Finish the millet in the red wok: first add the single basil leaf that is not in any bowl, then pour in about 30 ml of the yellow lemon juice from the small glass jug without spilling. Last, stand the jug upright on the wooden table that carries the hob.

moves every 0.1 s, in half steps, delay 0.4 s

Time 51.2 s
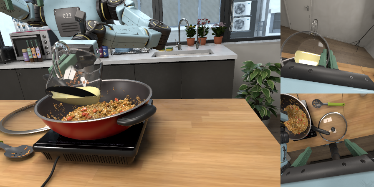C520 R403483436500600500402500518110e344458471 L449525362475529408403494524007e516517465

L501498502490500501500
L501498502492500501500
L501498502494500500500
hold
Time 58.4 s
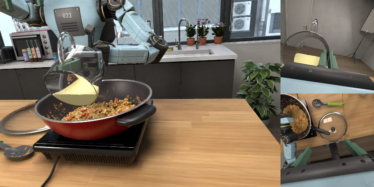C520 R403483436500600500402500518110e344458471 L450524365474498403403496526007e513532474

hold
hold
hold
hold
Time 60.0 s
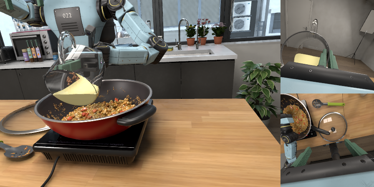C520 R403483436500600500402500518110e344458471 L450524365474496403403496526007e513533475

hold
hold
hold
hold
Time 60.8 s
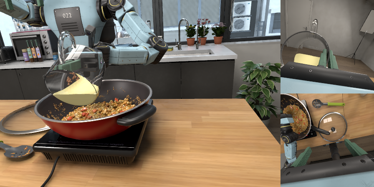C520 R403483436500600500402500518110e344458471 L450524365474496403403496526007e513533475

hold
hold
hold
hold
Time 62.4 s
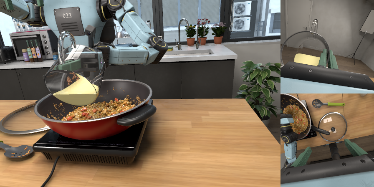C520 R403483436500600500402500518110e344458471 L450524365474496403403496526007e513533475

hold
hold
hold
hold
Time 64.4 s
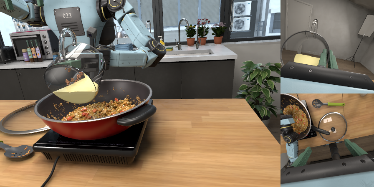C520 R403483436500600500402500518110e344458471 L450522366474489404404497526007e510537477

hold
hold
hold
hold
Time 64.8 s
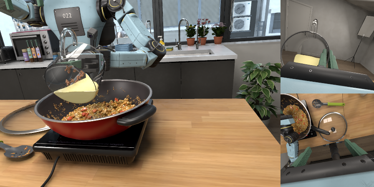C520 R403483436500600500402500518110e344458471 L450522366474488404404497526007e511537477

hold
hold
hold
hold
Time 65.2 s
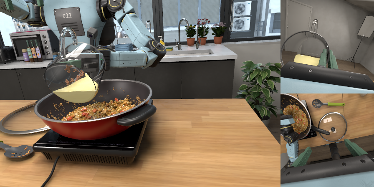C520 R403483436500600500402500518110e344458471 L450522366474488404404497526007e511537477

hold
hold
hold
hold
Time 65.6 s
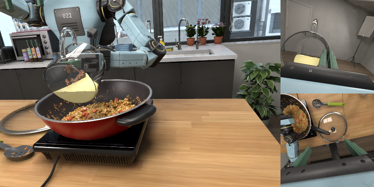C520 R403483436500600500402500518110e344458471 L450522366474488404404497526007e511537477

hold
hold
hold
hold
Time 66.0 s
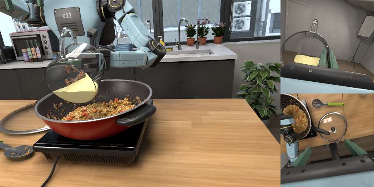C520 R403483436500600500402500518110e344458471 L450522366474488404404497526007e511537477

hold
hold
hold
hold
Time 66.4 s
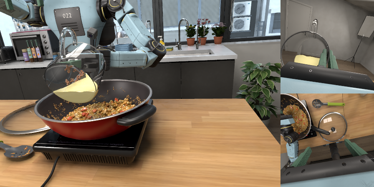C520 R403483436500600500402500518110e344458471 L450522366474488404404497526007e511537477

hold
hold
hold
hold
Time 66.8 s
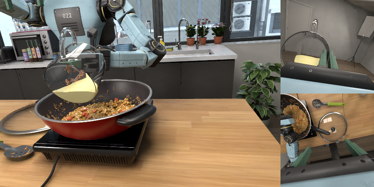C520 R403483436500600500402500518110e344458471 L450522366474488404404497526007e511537477

hold
hold
hold
hold
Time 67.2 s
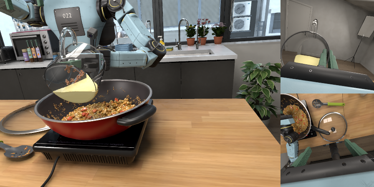C520 R403483436500600500402500518110e344458471 L450522366474488404404497526007e511537477

hold
hold
hold
hold
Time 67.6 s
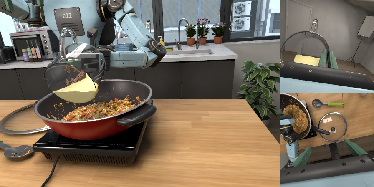C520 R403483436500600500402500518110e344458471 L450522366474488404404497526007e511537477

hold
hold
hold
hold
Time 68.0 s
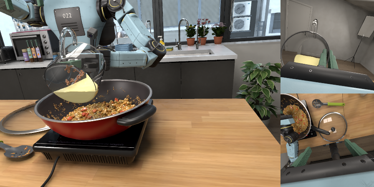C520 R403483436500600500402500518110e344458471 L450522366474488404404497526007e511537477

hold
hold
hold
hold
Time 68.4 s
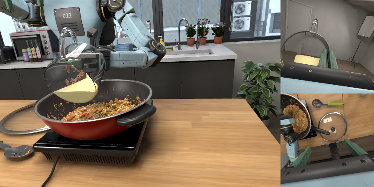C520 R403483436500600500402500518110e344458471 L450522366474488404404497526007e511537477

hold
hold
hold
hold
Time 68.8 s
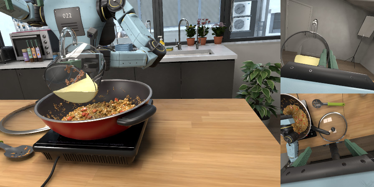C520 R403483436500600500402500518110e344458471 L450522366474488404404497526007e511537477

hold
hold
hold
hold
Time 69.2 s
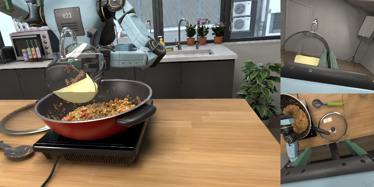C520 R403483436500600500402500518110e344458471 L450522366474488404404497526007e511537477

hold
hold
hold
L500498500497500499500
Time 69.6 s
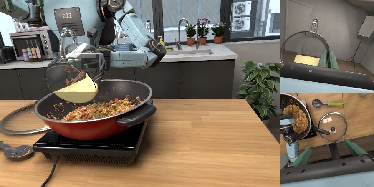C520 R403483436500600500402500518110e344458471 L450522366474488404404497526007e511537477

L501496502
L501496502496500501500
hold
L498498501496500499500
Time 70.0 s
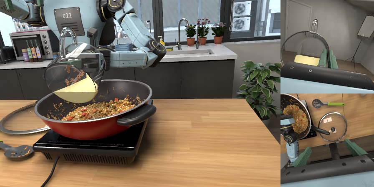C520 R403483436500600500402500518110e344458471 L450522366474488404404497526007e511537477

L499496503
L499498503496500499500
L501496502
hold
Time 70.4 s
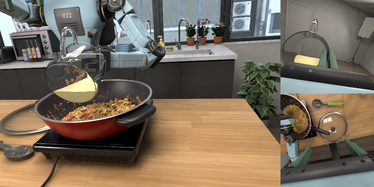C520 R403483436500600500402500518110e344458471 L450522367474486404404496526007e510538478

L501496502496500499500
hold
hold
hold
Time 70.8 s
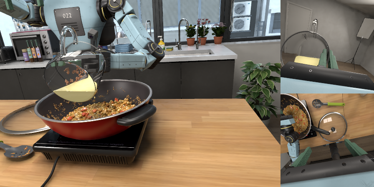C520 R403483436500600500402500518110e344458471 L450522367474484405404497526007e509539478

hold
hold
hold
L500496500
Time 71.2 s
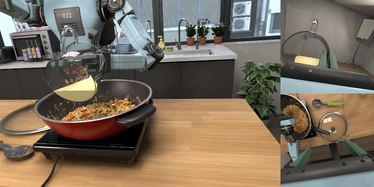C520 R403483436500600500402500518110e344458471 L450522367474482405404497526007e508540479

hold
hold
L499498503
hold
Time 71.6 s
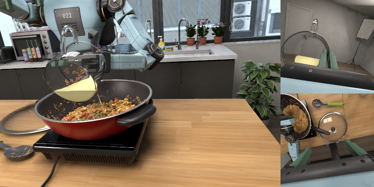C520 R403483436500600500402500518110e344458471 L450521367474482405404497526007e508540479

hold
hold
hold
hold
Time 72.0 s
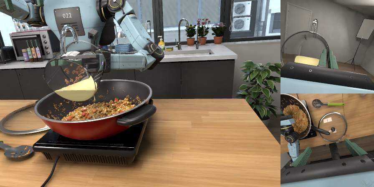C520 R403483436500600500402500518110e344458471 L450521367474482405404497526007e508540479

hold
L500498500
hold
hold
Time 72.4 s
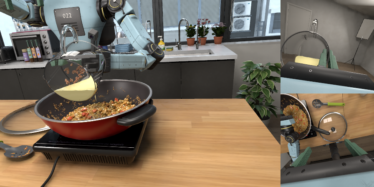C520 R403483436500600500402500518110e344458471 L450521367474482405404497526007e508540479

hold
hold
hold
hold
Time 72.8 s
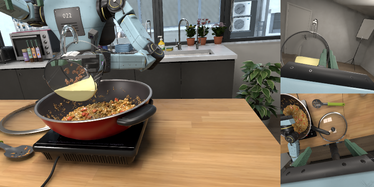C520 R403483436500600500402500518110e344458471 L450521367474482405404497526007e508540479

hold
hold
hold
hold
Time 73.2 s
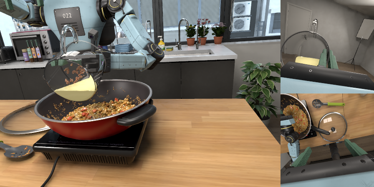C520 R403483436500600500402500518110e344458471 L450521367474482405404497526007e508540479

hold
hold
hold
hold
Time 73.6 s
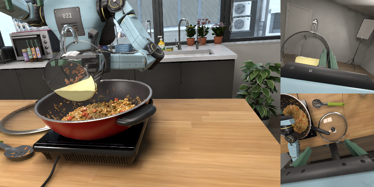C520 R403483436500600500402500518110e344458471 L450521367474482405404497526007e508540479

hold
hold
hold
hold
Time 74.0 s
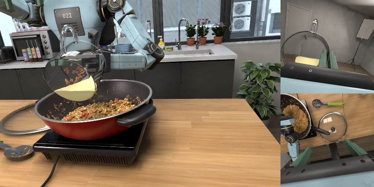C520 R403483436500600500402500518110e344458471 L450521367474482405404497526007e508540479

hold
hold
hold
hold
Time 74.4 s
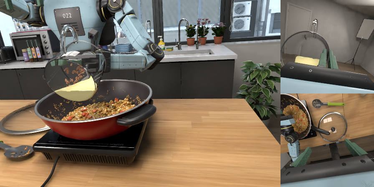C520 R403483436500600500402500518110e344458471 L450521367474482405404497526007e508540479

hold
hold
hold
hold
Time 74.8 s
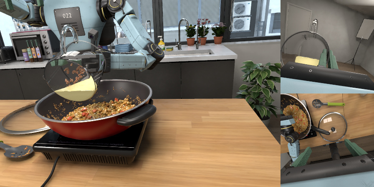C520 R403483436500600500402500518110e344458471 L450521367474482405404497526007e508540479

hold
hold
hold
hold
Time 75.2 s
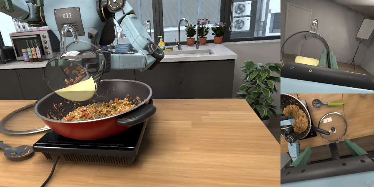C520 R403483436500600500402500518110e344458471 L450521367474482405404497526007e508540479

hold
hold
hold
hold
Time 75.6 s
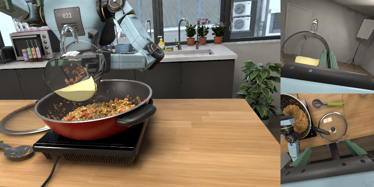C520 R403483436500600500402500518110e344458471 L450521367474482405404497526007e508540479

hold
hold
hold
hold
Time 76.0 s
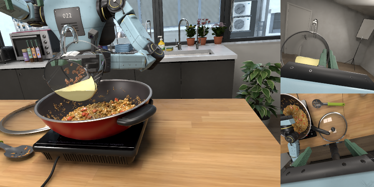C520 R403483436500600500402500518110e344458471 L450521367474482405404497526007e508540479

hold
hold
hold
hold
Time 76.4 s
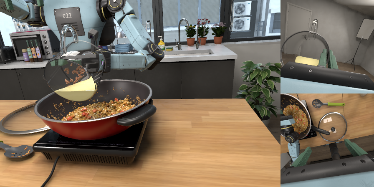C520 R403483436500600500402500518110e344458471 L450521367474482405404497526007e508540479

hold
hold
hold
hold
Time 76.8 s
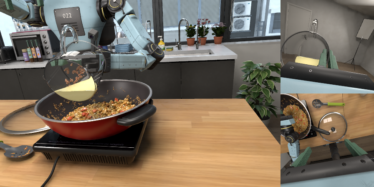C520 R403483436500600500402500518110e344458471 L450521367474482405404497526007e508540479

hold
hold
hold
hold
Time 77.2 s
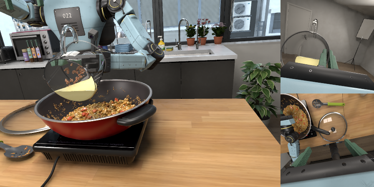C520 R403483436500600500402500518110e344458471 L450521367474482405404497526007e508540479

hold
hold
hold
hold
